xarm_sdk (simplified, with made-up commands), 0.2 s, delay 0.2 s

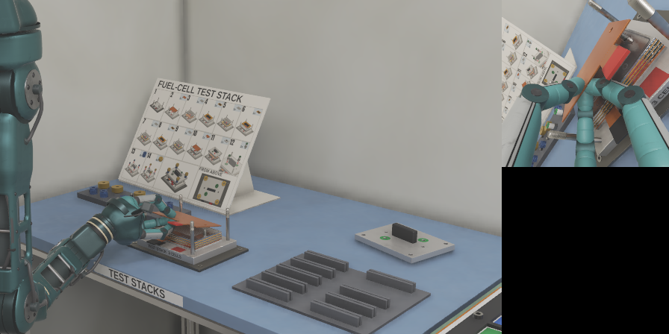R 454 220 66, 95 21 -21, -20 -6 -98, 0, tips 0 -9 152, 5 3 151, -5 3 150. Base. Camera -216 -1256 641, 49 83 -27, 86 -51 0
arm.set_servo_cartesian([454.4, 219.9, 65.8, -102.0, -1.1, -77.2])
arm.set_gripper_position(0)
arm.move_thumb(0.0, -9.3, 152.2)
arm.move_index(5.3, 3.1, 151.2)
arm.move_middle(-5.3, 3.1, 150.2)
base.move(0.0, 0.0, 0.0)

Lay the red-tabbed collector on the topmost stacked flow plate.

arm.set_servo_cartesian([454.0, 219.8, 61.2, -101.9, -2.9, -78.7])
arm.set_gripper_position(198)
arm.move_thumb(0.0, 19.3, 132.8)
arm.move_index(-26.0, -14.8, 121.3)
arm.move_middle(24.2, -14.1, 122.4)
base.move(0.1, -0.1, 0.0)
